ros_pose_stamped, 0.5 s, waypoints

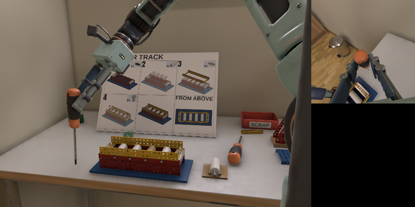R 494 332 180, -30 66 -69, 91 42 0, 33. Base. Camera -208 274 347, 95 -19 -26, -21 -98 -3
pose: {position: {x: 0.4945, y: 0.3322, z: 0.1803}, orientation: {x: -0.496, y: -0.775, z: -0.212, w: 0.329}}
gripper: {position: 0.0327}
base: {forward: 0.0000, left: 0.0000, turn_left: 0.000}

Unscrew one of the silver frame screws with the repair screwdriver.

pose: {position: {x: 0.4925, y: 0.3281, z: 0.1796}, orientation: {x: -0.503, y: -0.765, z: -0.219, w: 0.336}}
gripper: {position: 0.0280}
base: {forward: -0.0003, left: 0.0006, turn_left: -0.001}
